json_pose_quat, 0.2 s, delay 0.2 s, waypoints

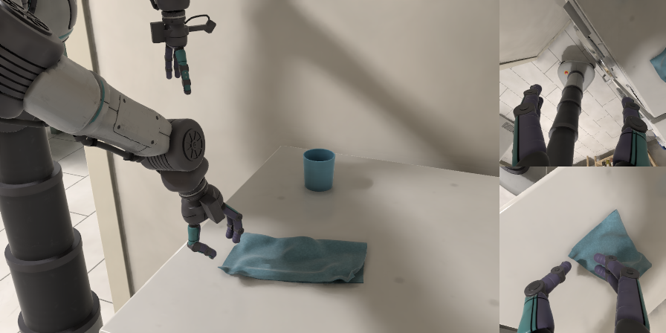R 247 -330 47, 33 10 -94, 90 26 35, 25, tips 0 -18 96, 8 17 97, -8 18 97. L 271 -52 195, 0 0 -100, 0 -100 0, 83, tips 0 50 96, 8 -49 97, -8 -49 97. Camera 83 -926 456, 30 85 -43, 94 -35 -4
{"right": {"position": [0.247, -0.330, 0.047], "rotation": [0.106, 0.591, 0.787, 0.141], "gripper": 0.025, "thumb": [0.000, -0.018, 0.096], "index": [0.008, 0.017, 0.097], "middle": [-0.008, 0.018, 0.097]}, "left": {"position": [0.271, -0.052, 0.195], "rotation": [0.000, -1.000, -0.001, 0.000], "gripper": 0.083, "thumb": [0.000, 0.050, 0.096], "index": [0.008, -0.049, 0.097], "middle": [-0.008, -0.049, 0.097]}}

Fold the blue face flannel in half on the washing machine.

{"right": {"position": [0.251, -0.328, 0.049], "rotation": [0.106, 0.590, 0.788, 0.140], "gripper": 0.026, "thumb": [0.000, -0.020, 0.096], "index": [0.008, 0.019, 0.097], "middle": [-0.008, 0.019, 0.097]}}
